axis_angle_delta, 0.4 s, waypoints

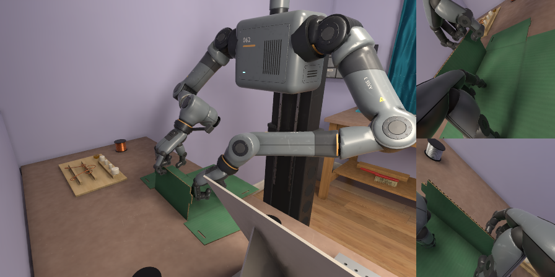R 469 -64 88, -1 -11 -99, 100 1 -1, 23, tips 17 19 108, 26 73 109, 6 44 75, -13 40 67. L 411 62 14, 0 -1 -100, -71 70 -1, 71, tips 17 13 122, 29 -107 123, 6 -44 75, -13 -41 67. Base. Camera 780 575 445, -56 -76 -34, -80 60 -2

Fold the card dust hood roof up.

right position: 2.4 0.0 0.3; rotation: -0.37 0.92 0.15 3.5; gripper: 2.2; thumb: 0.0 0.0 0.0; index: 0.0 -0.2 0.0; middle: 0.0 0.0 0.0; ring: 0.0 0.0 0.0
left position: 0.1 0.1 -0.3; rotation: -0.34 -0.89 -0.31 0.3; gripper: 5.5; thumb: 0.1 -0.5 0.2; index: 0.0 0.3 0.1; middle: 0.0 0.0 -0.1; ring: 0.0 0.0 -0.1
base: 0.0 0.0 0.0
